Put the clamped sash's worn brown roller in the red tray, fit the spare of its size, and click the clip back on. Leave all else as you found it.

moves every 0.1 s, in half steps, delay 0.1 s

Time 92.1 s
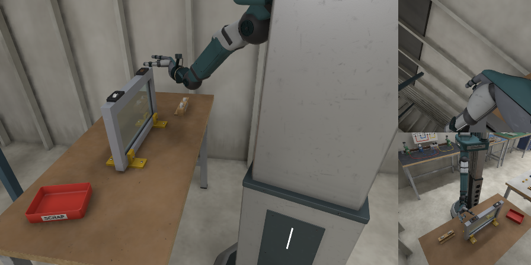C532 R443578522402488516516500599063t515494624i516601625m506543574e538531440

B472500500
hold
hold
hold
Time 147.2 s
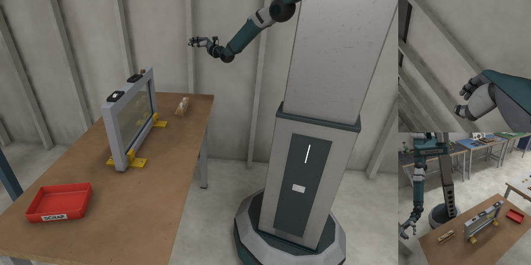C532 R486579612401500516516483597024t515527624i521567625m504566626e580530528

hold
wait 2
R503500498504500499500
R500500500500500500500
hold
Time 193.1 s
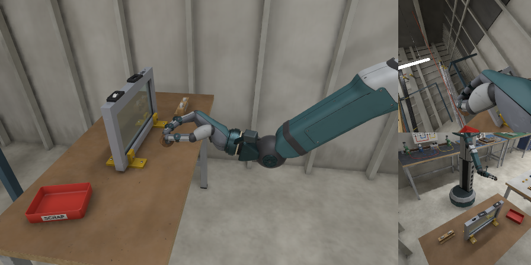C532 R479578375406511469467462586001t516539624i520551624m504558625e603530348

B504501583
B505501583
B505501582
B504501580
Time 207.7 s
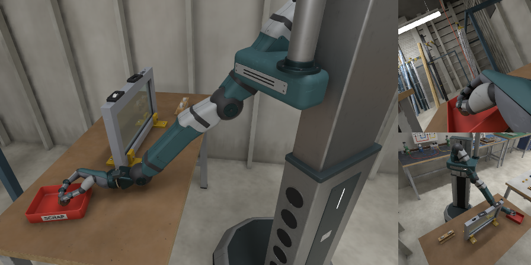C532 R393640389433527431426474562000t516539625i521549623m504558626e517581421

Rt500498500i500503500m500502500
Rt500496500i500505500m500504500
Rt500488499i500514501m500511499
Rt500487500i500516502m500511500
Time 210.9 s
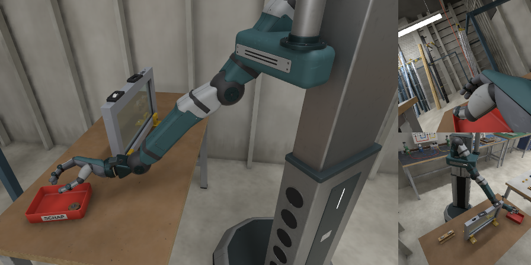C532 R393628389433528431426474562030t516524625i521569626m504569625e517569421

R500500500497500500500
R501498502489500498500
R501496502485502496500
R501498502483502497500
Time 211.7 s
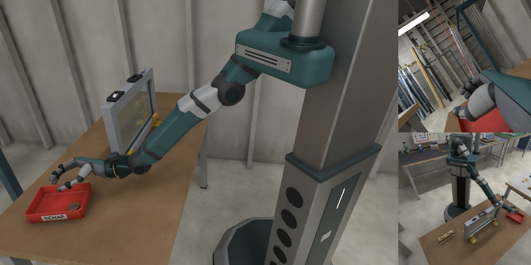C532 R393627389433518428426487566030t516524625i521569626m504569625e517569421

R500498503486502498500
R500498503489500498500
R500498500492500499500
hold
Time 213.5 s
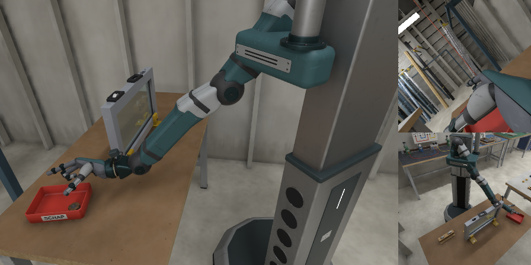C532 R393626390432511427427497568072t515488623i515605624m506544574e517568420

B473500487
B466501482
B459501478
R501500502 B453501477
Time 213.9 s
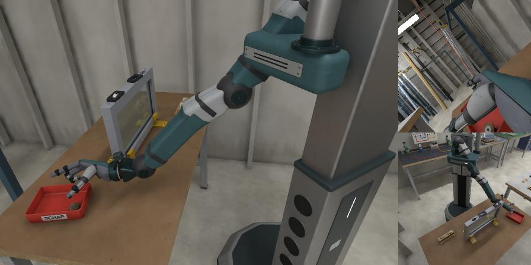C532 R396626387430511429428497570072t515488623i515605624m506544574e522568413

B447501474
B442502470
B437502468
B434502468
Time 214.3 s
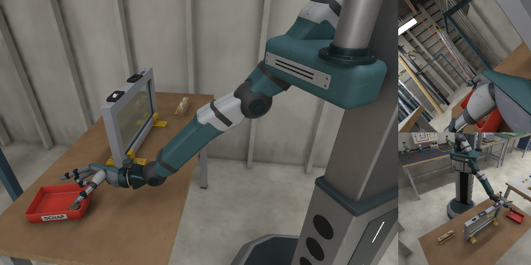C532 R405626383425511435434497575072t515488623i515605624m506544574e532568398

B431502467
B429502465
B428502464
R501500502 B428503463
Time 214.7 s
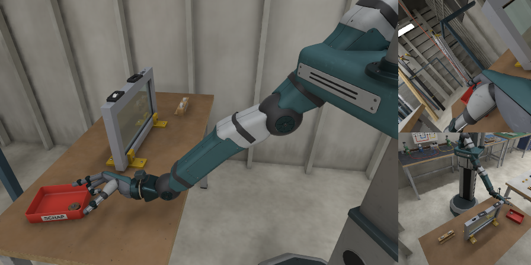C532 R415626375419511443442497581072t515488623i515605624m506544574e544568377

B429503464
B431502467
B434502469
B437502469
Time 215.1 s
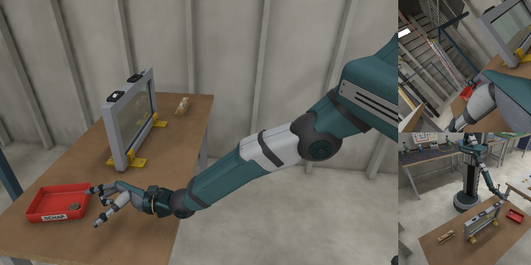C532 R426626366413511452451497587072t515488623i515605624m506544574e555569353

B442502471
B447502474
R498500501 B453501477
B459501481
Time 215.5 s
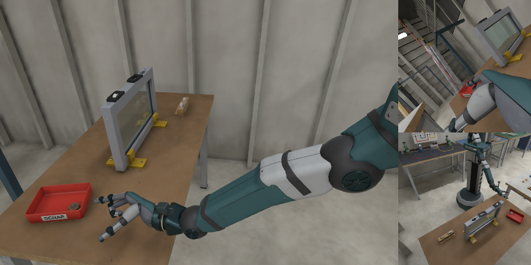C532 R435626356408511461461497592072t515488623i515605624m506544574e561569333

B466501484
R500500500 B473501487
B481501492
B490500495
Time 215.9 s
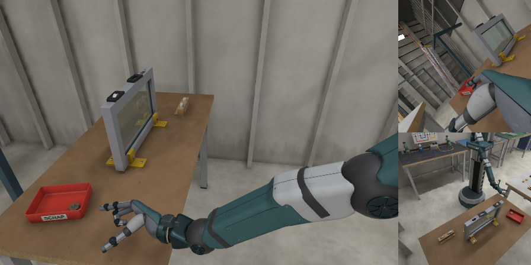C532 R439626350407511466465497594072t515488623i515605624m506544574e563569321

hold
hold
hold
hold
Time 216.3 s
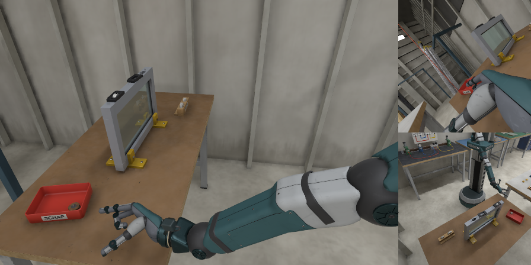C532 R440626348406511466466497594072t515488623i515605624m506544574e564569319

hold
B501500500
B505500499
B511500498
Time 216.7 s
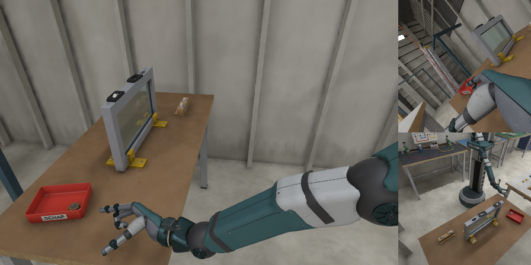C532 R440626349406511467466497594072t515488623i515605624m506544574e564569319

B519500495
B526500492
B532500490
B538499489
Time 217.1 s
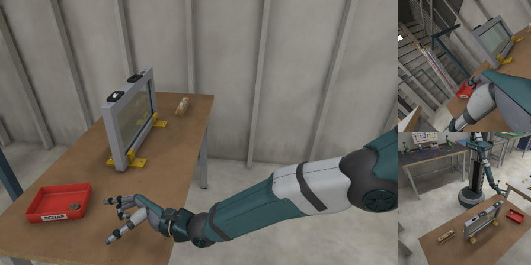C532 R440626358406511467467497594072t515488623i515605624m506544574e564569327

B544499488
B550499488
B554499488
B559499486
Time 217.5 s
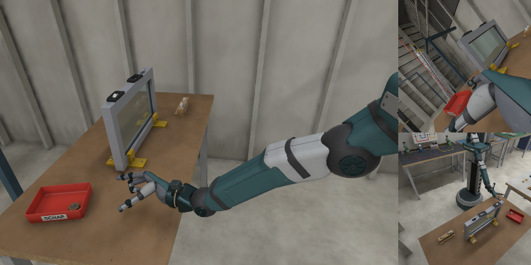C532 R442626382405511471470497595072t515488623i515605624m506544574e564569347

B563499485
B566499485
B569499484
B571499483
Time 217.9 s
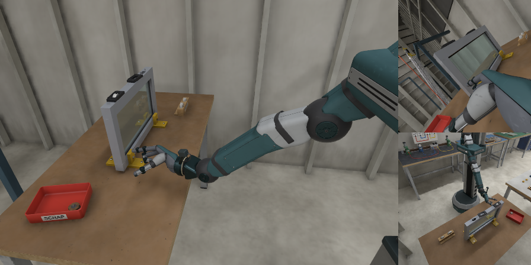C532 R446626417404511475474497597072t515488623i515605624m506544574e566569376

B572499482
B573499482
B574499482
B573499483
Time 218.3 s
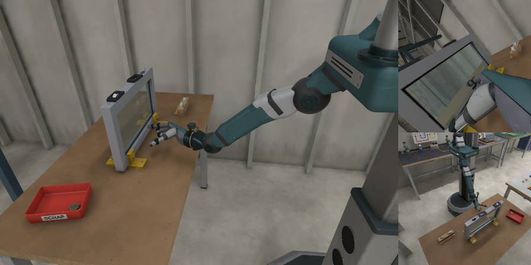C532 R452626457403511480480497598072t515488623i515605624m506544574e571569410

B572499483
B570499483
B567499483
B564499484
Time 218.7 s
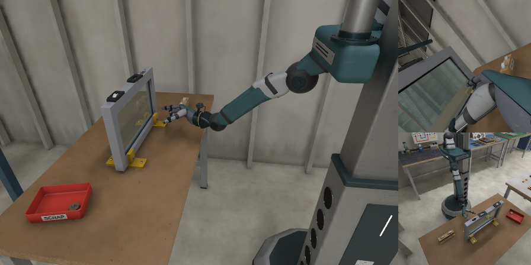C532 R460626496402511485485497599072t515488623i515605624m506544574e576569443

B560499486
B556499487
B551499488
B546499490
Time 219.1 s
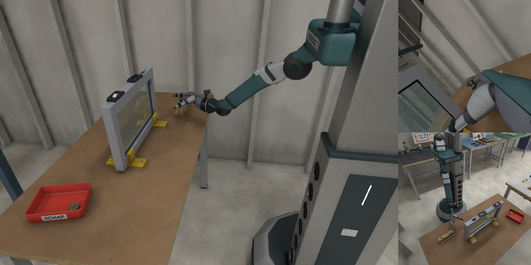C532 R468626526401511489489497599072t515488623i515605624m506544574e583569471

B540499492
B534499493
B528500494
B521500496
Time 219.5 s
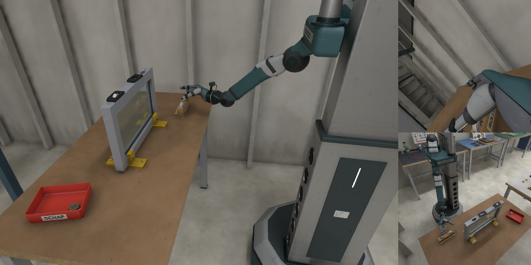C532 R475626550401511492492497600072t515488623i515605624m506544574e588569490

B514500497
B507500498
hold
hold
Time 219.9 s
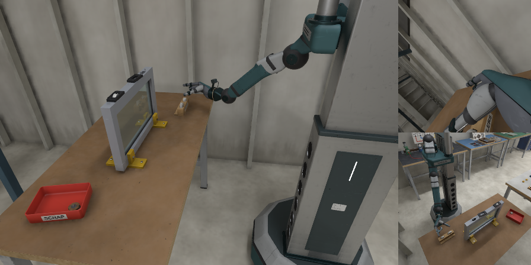C532 R478626560401511493493497600072t515488623i515605624m506544574e589569497

hold
hold
hold
hold
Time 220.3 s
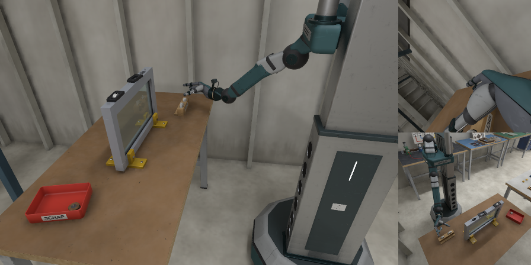C532 R478626560401511493493497600072t515488623i515605624m506544574e590569497

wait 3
Rt500510502i500495502
Rt500516502i500489502
Rt500515501i500489501
Rt500510500i500488500
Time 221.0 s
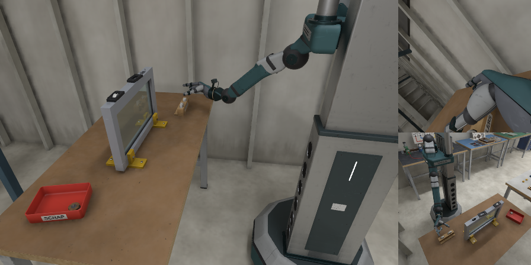C532 R478626560401511493493497600060t515497625i515600625m506544574e590569497

Rt500508499i500490499
Rt500511500i500489500
Rt500512500i500488500
Rt500511500i500487500
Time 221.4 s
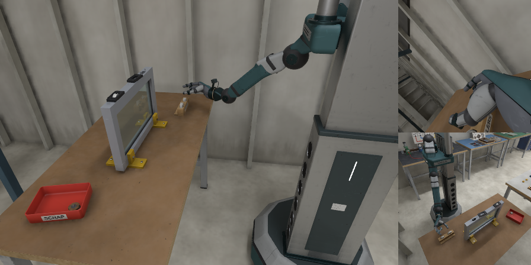C532 R478626560401511493493497600040t515510624i516585625m506544574e590569497

Rt500504500i500493500
Rt500502499i500496499m500500499
Rt500502500i499497500m500499500
Rt500503500
Ri500498500
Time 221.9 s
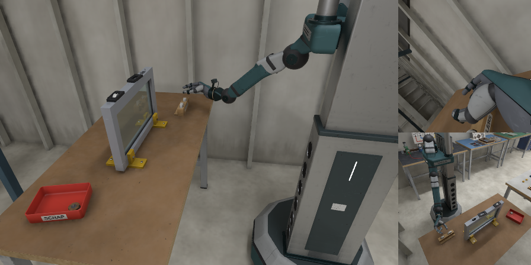C532 R478626560401511493493497600024t515519624i515573625m506544574e590569497

Rt501508499i501492499m500500498
Rt500502500i500497500m500501500
Rt500499500i500501500
hold
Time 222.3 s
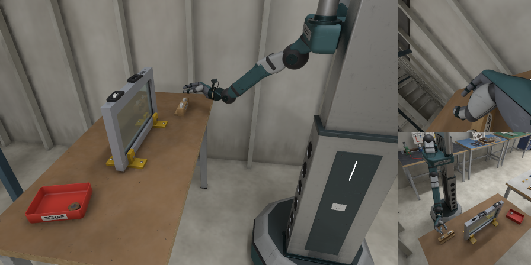C532 R478626560401511493493497600015t516525624i516568625m506543573e590569497

Rt500498500
hold
hold
B504500499
B514500493
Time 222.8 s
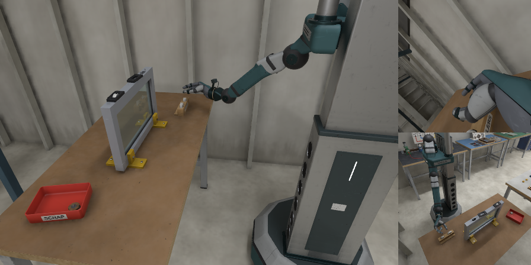C532 R478626560401511493493497600020t515522624i515571625m506544574e590569497

B527500486
B540499479
B551499474
R501500502 B558499471
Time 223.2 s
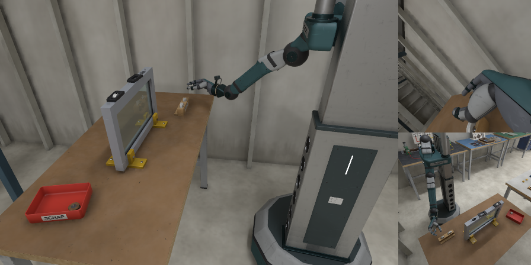C532 R485626576401511497497497600020t515522624i515571625m506544574e594569509

B560498470
B559498470
B554499474
B545499479
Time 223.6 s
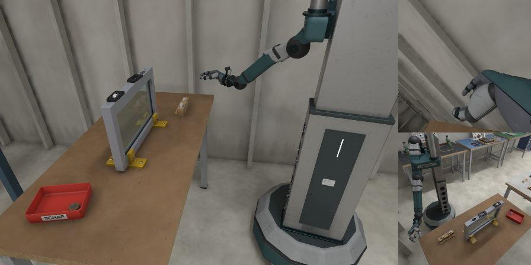C532 R502626609401511505505497600020t515522624i515571625m506544574e606569536

B533499483
R499498496 B519500491
B504500497
B489500494
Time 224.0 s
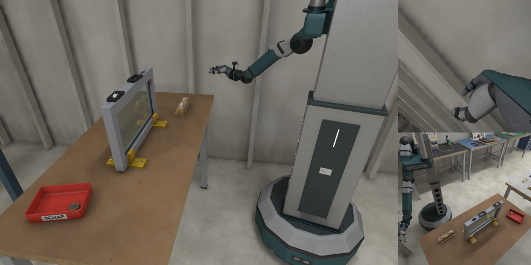C532 R516626634401511511511497599020t515522624i515571625m506544574e614569552

B475500488
B462501481
B452501475
R500498500 B444501472
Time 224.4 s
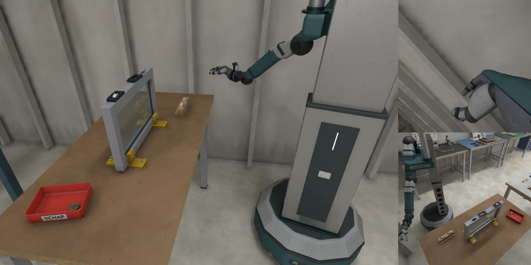C532 R516626629402511514514497599020t515522624i515571625m506544574e612569544

R501500502 B439502470
B437502468
B439502470
B444501473
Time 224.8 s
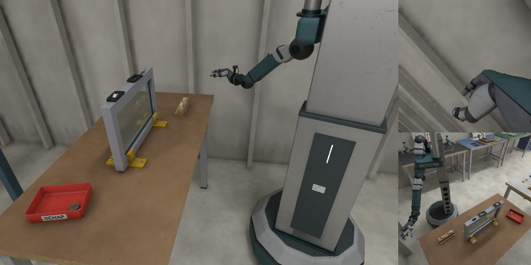C532 R518626618403511523523497597020t515522624i515571625m506544574e605568525

B451501476
B461501480
R500500500 B473501487
B487500495
